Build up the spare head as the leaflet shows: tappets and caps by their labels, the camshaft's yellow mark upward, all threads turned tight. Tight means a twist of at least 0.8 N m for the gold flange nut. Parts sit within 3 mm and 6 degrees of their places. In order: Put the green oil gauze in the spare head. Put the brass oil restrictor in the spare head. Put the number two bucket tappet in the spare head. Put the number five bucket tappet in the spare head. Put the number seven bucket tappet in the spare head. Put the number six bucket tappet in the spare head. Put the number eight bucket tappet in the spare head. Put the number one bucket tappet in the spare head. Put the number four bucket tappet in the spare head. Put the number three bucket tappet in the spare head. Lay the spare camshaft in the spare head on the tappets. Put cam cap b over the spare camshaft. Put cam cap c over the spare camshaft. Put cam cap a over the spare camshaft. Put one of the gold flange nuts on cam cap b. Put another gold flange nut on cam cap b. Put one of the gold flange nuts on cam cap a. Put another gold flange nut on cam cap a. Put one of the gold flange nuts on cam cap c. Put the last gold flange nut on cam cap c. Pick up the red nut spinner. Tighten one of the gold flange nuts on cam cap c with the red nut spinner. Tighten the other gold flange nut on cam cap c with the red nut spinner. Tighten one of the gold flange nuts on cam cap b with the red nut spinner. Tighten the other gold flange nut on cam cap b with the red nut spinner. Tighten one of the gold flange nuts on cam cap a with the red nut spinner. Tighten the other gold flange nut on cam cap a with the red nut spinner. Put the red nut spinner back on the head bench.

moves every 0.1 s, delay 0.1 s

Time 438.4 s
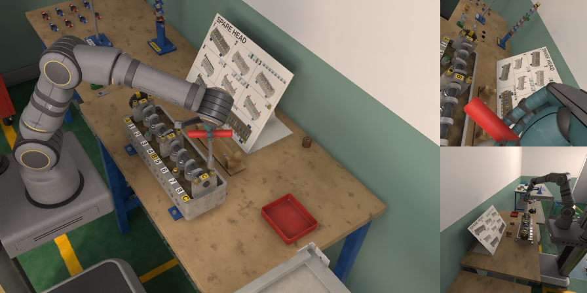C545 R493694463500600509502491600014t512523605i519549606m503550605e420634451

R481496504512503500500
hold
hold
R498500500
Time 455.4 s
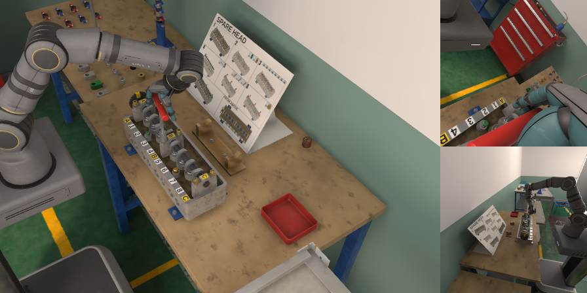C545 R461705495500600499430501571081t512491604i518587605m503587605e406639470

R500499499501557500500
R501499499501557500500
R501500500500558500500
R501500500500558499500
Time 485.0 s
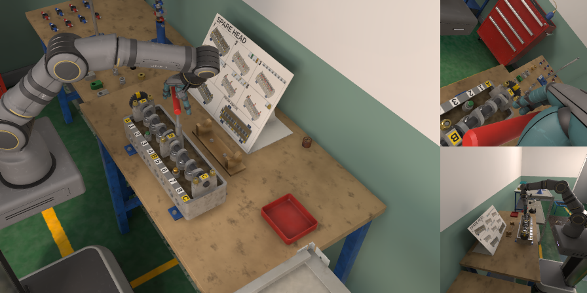C545 R472705501500600500433500574081t513492604i518587605m503588605e416646471

R500499500500546500500
R500499500500558500500
R500499500500566500500
R500499499500569500500
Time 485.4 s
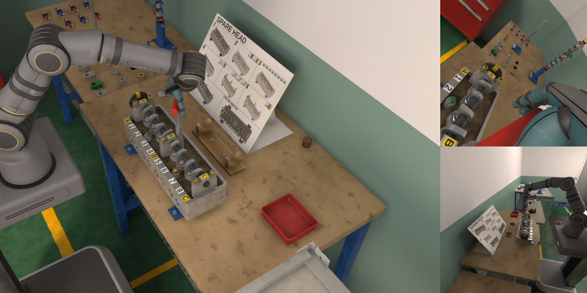C545 R472705502500600499482501598081t513492604i518587605m503588605e404638469

R500499499500570500500
R500499499500570500500
R500500499501568500500
R500500499500565499500
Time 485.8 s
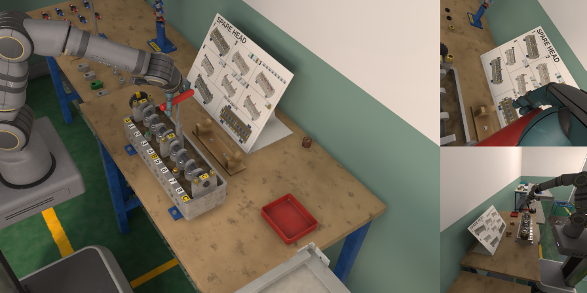C545 R471705502499600499547501588081t513492604i518587605m503588605e391632469

R501499499501556499500
R502498501501545498500
R502498501501536498500
R501499501500531499500
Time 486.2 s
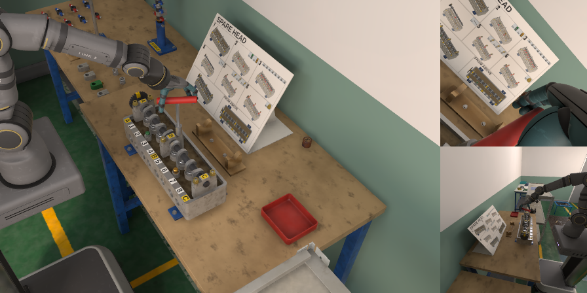C545 R471705501499600500590501543081t513492604i518587605m503588605e379629469

R501499501500529499500
R501499501500529500500
R501499501500529500500
R502499500500530499500
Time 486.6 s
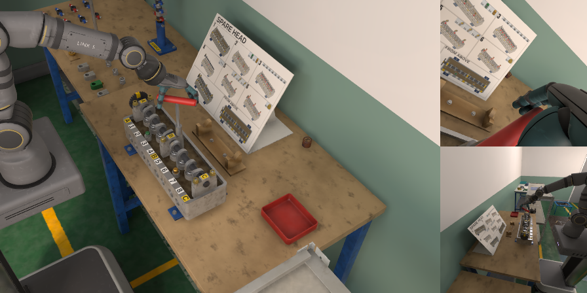C545 R471705502499600500599501517081t512492604i518587605m504588605e378629470

R502499499500530499500
R502499499500530499500t503500500m498499500
R501499498500531499500m497498500
R501499498500531499500t507501501m495498500
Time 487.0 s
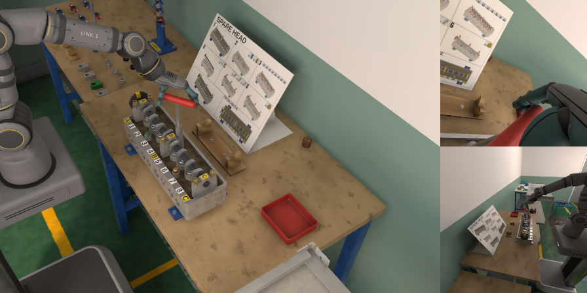C545 R472705502500600500599500483081t507490603i518587605m508591604e380629471

R500499499500527500500t509502501m494495501
R500499500500522500500t510503502m495492502
R500500501500517500500t513504502m497491502
R499500501500514500500t515504502m498491502
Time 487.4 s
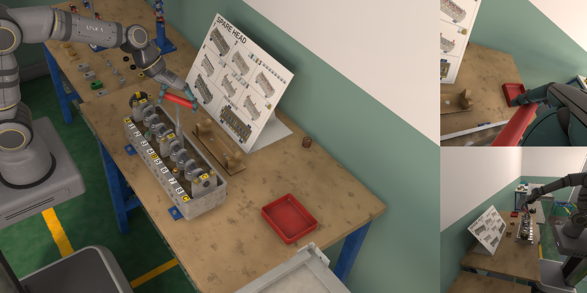C545 R472705501500600500592500461081t504489602i522587605m502592604e383630473

R499500501500513500500t517505502m499490502
R500500501500513500500t519505502i493501500m500489502
R500500500500499500500t520505502i492501500m501489502
R501500501500496500500t521505502i491500500m501488502
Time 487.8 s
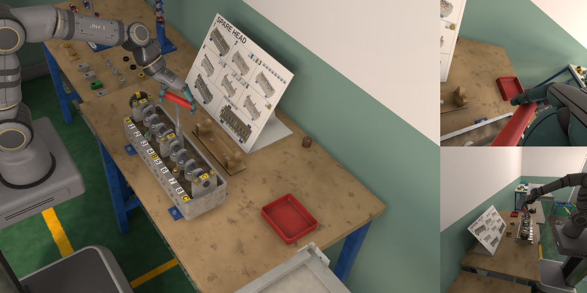C545 R472705501500600500589500454081t505491602i523588605m501591604e384630473

Rt522504501i491499500
Rt519505500m502488502
Ri491499500
R500500502500500500500t507510503i495496501m503495501
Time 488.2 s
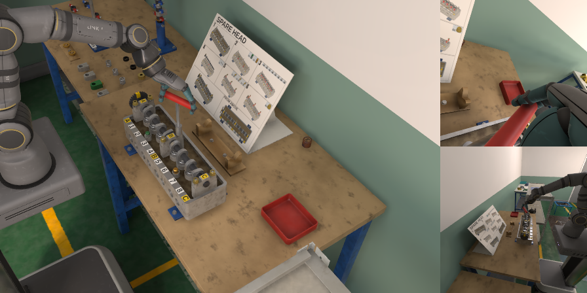C545 R472705501500600500592500461081t513490603i521588605m500589605e383630473

R500499502500488500500t502515503i497490501m503498501
R500498501500476501500t501518502i497488500m504499500
R499498501500464501500i498489500m503499500
R500496500500458501500t501509499i499490499m502499500
